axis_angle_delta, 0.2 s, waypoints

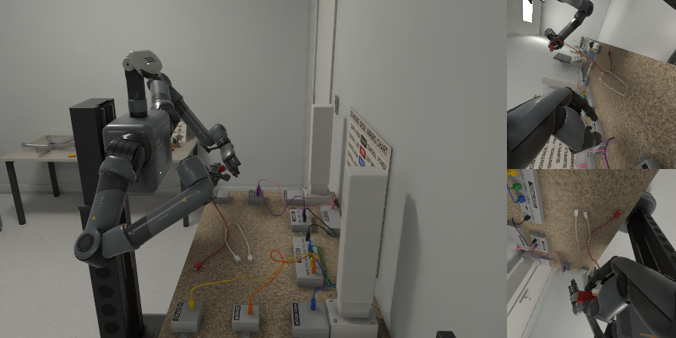R 342 -169 363, 29 94 16, -27 24 -93, 6, tips 16 30 123, 25 60 125, 6 45 64, -14 43 56. L 371 320 179, 55 -11 -83, -3 99 -15, 10, tips 17 -28 124, 25 -65 125, 6 -44 75, -13 -40 66. Base. Camera 497 -1399 808, -3 94 -34, 100 3 0

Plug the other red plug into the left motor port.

right position: 0.1 0.0 1.5; rotation: 0.09 -0.95 0.29 8.6; gripper: 0.0; thumb: 0.2 1.0 -0.3; index: -0.1 -1.0 -0.3; middle: 0.0 0.0 0.0; ring: 0.0 0.0 0.0
left position: 0.0 0.0 0.0; gripper: 1.0; thumb: 0.0 0.0 -0.1; index: 0.0 0.0 0.0; middle: 0.0 0.0 -0.1; ring: 0.0 0.0 -0.1
base: 0.0 0.0 0.0
